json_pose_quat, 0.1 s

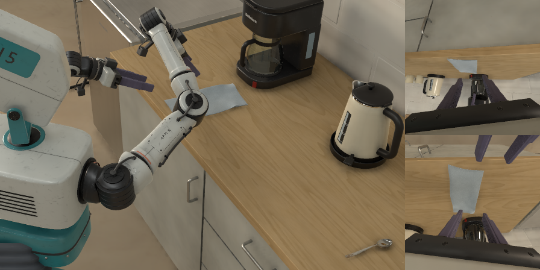R 660 -268 1029, 45 -34 -83, 77 61 17, 60. L 599 -133 976, 48 -75 -46, 77 61 -18, 60. Camera -941 -681 2126, 75 17 -64, 25 -97 3
{"right": {"position": [0.660, -0.268, 1.029], "rotation": [0.290, 0.439, 0.849, -0.052], "gripper": 0.060}, "left": {"position": [0.599, -0.133, 0.976], "rotation": [0.430, 0.332, 0.787, -0.293], "gripper": 0.060}}

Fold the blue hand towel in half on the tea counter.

{"right": {"position": [0.647, -0.262, 1.040], "rotation": [0.286, 0.440, 0.850, -0.053]}, "left": {"position": [0.592, -0.128, 0.980], "rotation": [0.428, 0.333, 0.787, -0.294]}}
